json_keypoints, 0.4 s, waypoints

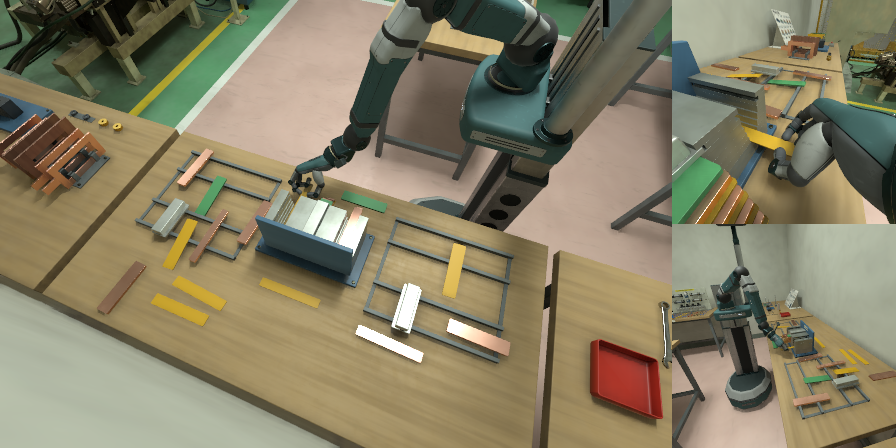R 504 431 40, -2 62 -79, 100 2 -1, 7, tips 18 31 107, 18 61 108, 6 44 66. Base. Camera 198 908 842, 19 -46 -87, -92 -38 -1
{"arm": {"points": [506.4, 357.0, 134.9, 490.7, 430.5, 40.4, 517.4, 431.2, 40.3], "thumb": [17.6, 30.6, 107.2], "index": [18.1, 60.7, 108.5], "middle": [6.2, 44.1, 66.1]}, "base": [0.0, 0.0, 0.000]}

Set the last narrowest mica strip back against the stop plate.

{"arm": {"points": [505.8, 377.6, 132.2, 491.7, 455.6, 41.3, 514.5, 456.2, 41.1], "thumb": [17.6, 32.6, 105.2], "index": [18.9, 56.7, 106.4], "middle": [6.2, 44.1, 67.1]}, "base": [-0.2, 0.0, 0.000]}
